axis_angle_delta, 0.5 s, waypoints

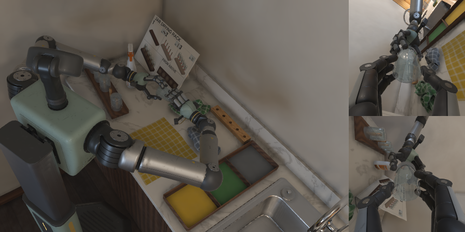R 554 -153 1140, 17 98 5, -17 -2 99, 51, tips 0 -36 145, 23 24 147, 0 32 147, -23 24 147. L 556 -91 1139, 15 -99 -8, -43 1 -90, 57, tips 0 38 145, 23 -28 147, 0 -36 147, -23 -27 147. Base. Camera -400 -730 2320, 56 32 -76, 57 -82 8

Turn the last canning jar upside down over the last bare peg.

right position: 0.0 0.0 0.1; rotation: -0.96 0.27 -0.04 0.4; gripper: 5.6; thumb: 0.0 -0.2 0.0; index: 0.0 0.3 0.0; middle: 0.0 0.3 0.0; ring: 0.0 0.3 0.0
left position: 0.0 0.0 0.0; gripper: 3.8; thumb: 0.0 -1.5 -0.3; index: 0.0 1.0 -0.3; middle: 0.0 0.8 -0.1; ring: 0.0 0.9 -0.2
base: 0.0 0.0 0.0
